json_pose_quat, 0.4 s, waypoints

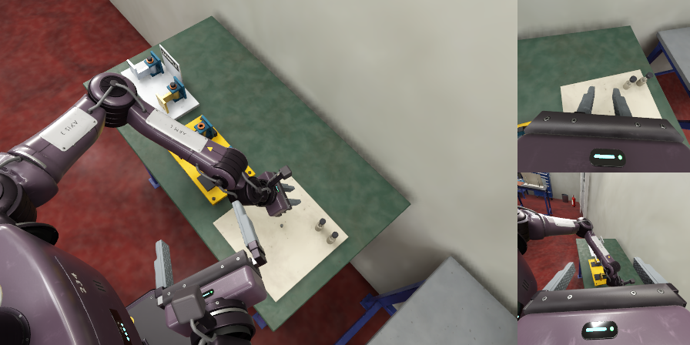R 319 -20 1461, 31 88 -36, 93 -20 30, 110. L 612 53 1022, 67 -18 -72, -26 -97 0, 33. Camera 289 -165 1929, 28 33 -90, 81 -59 4
{"right": {"position": [0.319, -0.020, 1.461], "rotation": [0.248, -0.587, -0.580, -0.508], "gripper": 0.110}, "left": {"position": [0.612, 0.053, 1.022], "rotation": [0.051, 0.920, -0.120, 0.370], "gripper": 0.033}}

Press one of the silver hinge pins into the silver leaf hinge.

{"right": {"position": [0.319, -0.021, 1.462]}, "left": {"position": [0.636, -0.027, 1.017], "rotation": [0.073, 0.908, -0.179, 0.373]}}
